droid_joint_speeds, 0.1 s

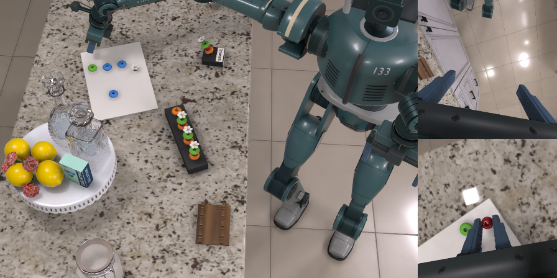R joints 74 92 -72 55 -100 74 29, 322 -798 56, 15 -31 -94, -90 -44 0, 19. L joints 136 35 -99 77 -56 115 -133, 434 207 353, 0 0 -100, 0 100 0, 110. Torso joints 377. Base. Camera 1266 259 1526, -48 -31 -83, -55 84 0

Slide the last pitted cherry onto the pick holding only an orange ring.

[0.03, 0.31, 0.09, 0.75, -0.02, 0.19, 0.17, 0.90, 0.01, 0.02, 0.00, 0.02, 0.00, 0.00, 0.00, 0.00, 0.001, 0.000, 0.000, 0.00]
